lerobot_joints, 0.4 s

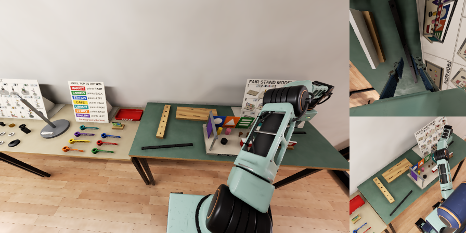R joints 30 64 -41 51 33 68 28, 494 -520 47, 0 -15 -99, 100 4 0, 30. Torso joints 280. Base. Camera 1 140 617, 70 4 -72, 6 -100 0
{"j1.pos": 29.8, "j2.pos": 64.1, "j3.pos": -40.6, "j4.pos": 51.2, "j5.pos": 33.1, "j6.pos": 67.5, "j7.pos": 27.6, "grip.pos": 22, "t1.pos": 279.5, "forward.pos": 0.0, "left.pos": 0.0, "turn_left.pos": 0.0}

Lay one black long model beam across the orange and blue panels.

{"j1.pos": 29.9, "j2.pos": 65.6, "j3.pos": -40.0, "j4.pos": 51.2, "j5.pos": 33.3, "j6.pos": 65.9, "j7.pos": 27.7, "grip.pos": 22, "t1.pos": 279.5, "forward.pos": 0.0, "left.pos": 0.0, "turn_left.pos": 0.0}
